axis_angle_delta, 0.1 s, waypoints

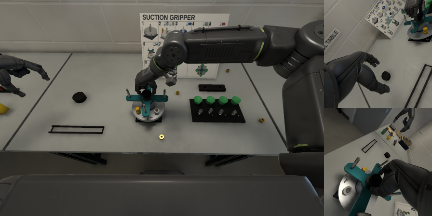R 420 61 134, 0 -3 -100, 4 100 -3, 19, tips 12 18 104, 13 63 105, 6 36 60, -8 34 54, -18 33 49. L 380 400 222, 0 0 -100, -91 42 0, 64, tips 12 -1 105, 20 -78 105, 5 -78 105, -9 -34 56, -18 -33 50. Base. Head 0 57. Camera 122 2 493, 54 0 -84, 0 -100 0

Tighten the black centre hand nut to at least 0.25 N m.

right position: -0.1 0.1 0.2; rotation: 0.03 -0.01 -1.00 33.8; gripper: 0.5; thumb: 0.2 1.2 -0.3; index: 0.2 -1.7 -0.4; middle: 0.0 0.0 -0.3; ring: 0.0 0.0 0.0; little: 0.0 0.0 0.0
left position: 0.0 0.0 0.0; rotation: 0.13 0.43 0.89 0.6; gripper: 6.5; thumb: 0.0 0.0 0.0; index: 0.0 0.0 0.0; middle: 0.1 -0.1 0.0; ring: 0.0 0.0 0.0; little: 0.0 0.0 0.0
base: 0.0 0.0 0.0
head: -0.4 -0.2
